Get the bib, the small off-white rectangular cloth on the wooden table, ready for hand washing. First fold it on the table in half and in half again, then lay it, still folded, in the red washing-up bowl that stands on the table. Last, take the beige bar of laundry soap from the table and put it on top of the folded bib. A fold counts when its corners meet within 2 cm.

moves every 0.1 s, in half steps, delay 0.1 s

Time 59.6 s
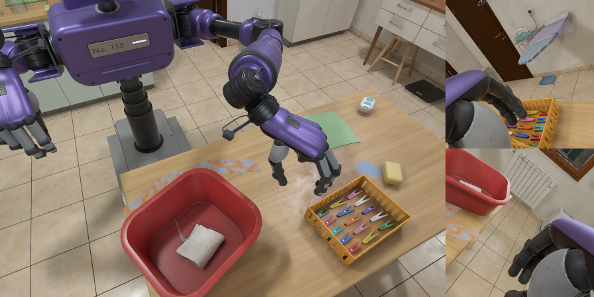C549 R353659398500600499542499409026t526556718i542608719m511608719r483570616l463568605e220621423 L558669366518597482409523535080t526471718i541365720m511365719r483429616l463432604e540623511

L597496543
L599500539498498504500e525520526
L599498539498498504500e521510526
L597494543496496505500
L595490542
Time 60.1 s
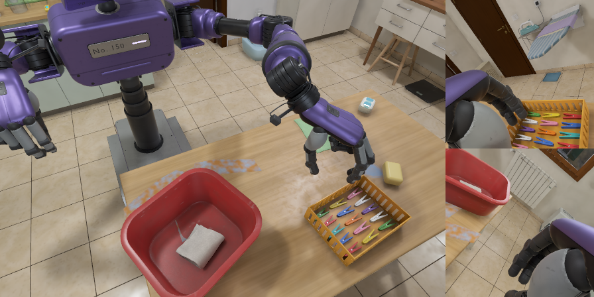C549 R353659398500600499542499409026t526556718i542608719m511608719r483570616l463568605e220621423 L586669376514597481408519533080t526471718i541365720m511365719r483429616l463432604e552626525

L597496543496498503500
L599502539495496502500e513518515
L598502541495496502500e510516512
L595506542495496502500e508522511
L595512542495496502500e505522503
